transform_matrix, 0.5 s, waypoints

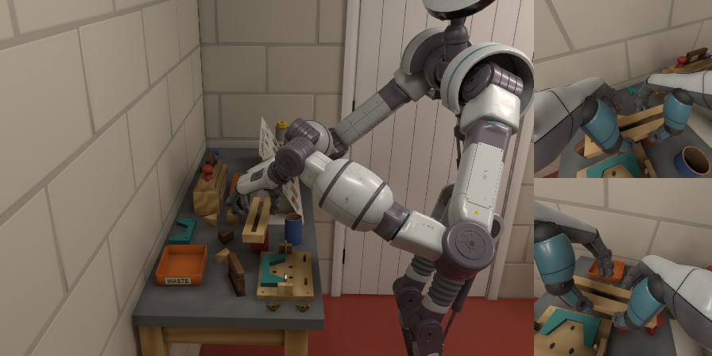R 643 174 155, 7 40 -91, 98 -18 0, 52, tips 21 21 153, 29 93 155, 6 93 154. L 653 235 184, -8 -37 -92, -99 17 1, 68, tips 21 -14 153, 30 -102 154, 6 -102 155. Base. Camera 692 1512 815, -5 -92 -39, -100 5 0
right matrix: 0.162 0.984 0.071 0.643 0.899 -0.177 0.401 0.174 0.407 -0.001 -0.913 0.155; gripper: 0.052; thumb: 0.021 0.021 0.153; index: 0.029 0.093 0.155; middle: 0.006 0.093 0.154
left matrix: -0.152 -0.985 -0.076 0.653 -0.912 0.170 -0.374 0.235 0.382 0.012 -0.924 0.184; gripper: 0.068; thumb: 0.021 -0.014 0.153; index: 0.030 -0.102 0.154; middle: 0.006 -0.102 0.155
base: 0.000 0.000 0.000

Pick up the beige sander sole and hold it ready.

right matrix: 0.162 0.984 0.072 0.643 0.898 -0.177 0.403 0.174 0.409 -0.001 -0.912 0.155; gripper: 0.037; thumb: 0.022 0.053 0.146; index: 0.030 0.071 0.150; middle: 0.007 0.082 0.151
left matrix: -0.149 -0.985 -0.084 0.653 -0.912 0.170 -0.374 0.235 0.382 0.021 -0.924 0.153; thumb: 0.022 -0.013 0.153; middle: 0.006 -0.103 0.154
